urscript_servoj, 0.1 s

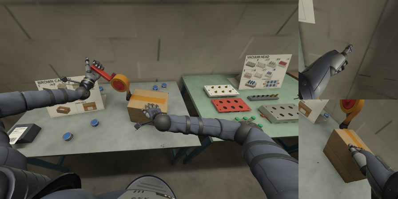R joints 61 20 -90 113 19 -77 75, 460 55 947, 12 5 -99, 92 38 13, 29, tips 55 104 74, 27 142 99, 4 154 101, -18 144 99, -40 123 85. L joints 88 67 -118 91 -70 -53 -60, 655 402 1224, 54 -46 71, -83 -44 35, 0, tips 67 -95 79, 22 -49 77, 5 -42 71, -12 -40 69, -29 -44 72. Torso joints 782. Base. Head 9 47. Camera 127 12 1494, 67 11 -73, 16 -99 0
servoj([1.0680, 0.3477, -1.5773, 1.9739, 0.3277, -1.3484, 1.3072]) # right
rq_move(178) # right
set_thumb([0.055, 0.104, 0.074]) # right
set_index([0.027, 0.142, 0.099]) # right
set_middle([0.004, 0.154, 0.101]) # right
set_ring([-0.018, 0.144, 0.099]) # right
set_little([-0.040, 0.123, 0.085]) # right
servoj([1.5350, 1.1773, -2.0567, 1.5816, -1.2293, -0.9265, -1.0544]) # left
rq_move(255) # left
set_thumb([0.067, -0.095, 0.079]) # left
set_index([0.022, -0.049, 0.077]) # left
set_middle([0.005, -0.042, 0.071]) # left
set_ring([-0.012, -0.040, 0.069]) # left
set_little([-0.029, -0.044, 0.072]) # left
set_torso([0.782])
set_base([0.000, 0.000, 0.0000])
set_head([0.1581, 0.8205])

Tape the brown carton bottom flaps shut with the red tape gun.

servoj([1.0724, 0.3369, -1.5756, 1.9347, 0.4075, -1.3396, 1.2722]) # right
rq_move(217) # right
set_index([0.027, 0.142, 0.097]) # right
set_middle([0.008, 0.139, 0.115]) # right
set_ring([-0.018, 0.143, 0.100]) # right
servoj([1.5204, 1.1754, -2.0511, 1.5496, -1.2399, -0.9292, -0.9935]) # left
set_thumb([0.066, -0.096, 0.080]) # left
set_index([0.022, -0.048, 0.073]) # left
set_middle([0.005, -0.044, 0.067]) # left
set_ring([-0.012, -0.040, 0.065]) # left
set_little([-0.029, -0.043, 0.071]) # left
set_base([0.000, 0.000, 0.0001])
